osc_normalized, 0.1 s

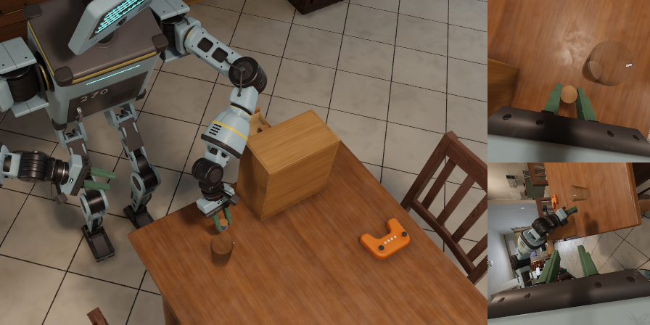R 425 -153 272, 34 83 -44, 0 -47 -88, 35. L 614 128 79, 38 9 -92, 9 -99 -6, 27. Camera 1397 -464 1665, -48 39 -79, 54 84 8

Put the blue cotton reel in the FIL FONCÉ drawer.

[0.000, 0.000, 0.000, 0.000, 0.000, 0.000, 0.37, -0.002, -0.002, 0.019, 0.000, 0.000, 0.000, 0.56]
